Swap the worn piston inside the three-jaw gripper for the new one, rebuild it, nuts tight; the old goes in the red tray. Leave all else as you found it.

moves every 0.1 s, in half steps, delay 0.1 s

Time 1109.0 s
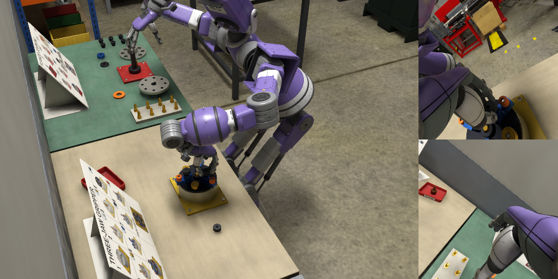C540 R434719659500600500410500457096t515488623i521606624m504606625r487607622e435709731 L492771535499600501409500458018t515470624i525437625m506437625r490457555e537712541

hold
hold
L503500500
hold
L502500499498498501500t502481494i498508498m500509497
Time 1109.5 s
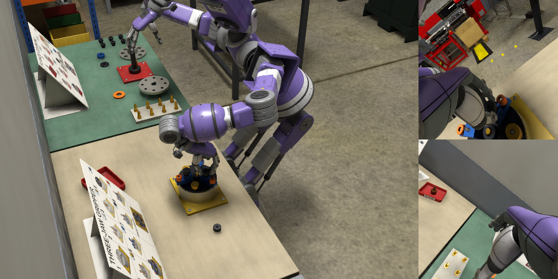C540 R434719659500600500410500457096t515488623i521606624m504606625r487607622e435709731 L492771535500600500405500470018t515470624i525437625m506437625r490457555e536712541

L502498499500494500500t500499500i500500501m500501500
L500498500500488500500t500501500i500499500m500499500
L500498500500478500500t500501499i500499499m500499499e503498500
L500498500498450501500t500501499i500498499m500498499
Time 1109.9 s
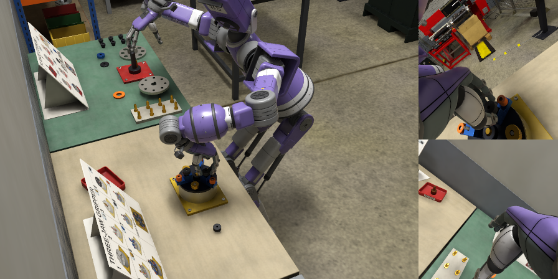C540 R434719659500600500410500457096t515488623i521606624m504606625r487607622e435709731 L492771535500600500407500464022t515472625i525435625m506435626r490457555e536712541

L500496500498414501500t500501500i500497500m500497500e523504497
L500498500500388500500t500505500i500494500m500495500r500501504
L500498500500380500500t501505500i499496500r500501505e553510494
L502500499501378502500t501503500i499498500m500498500r500501505
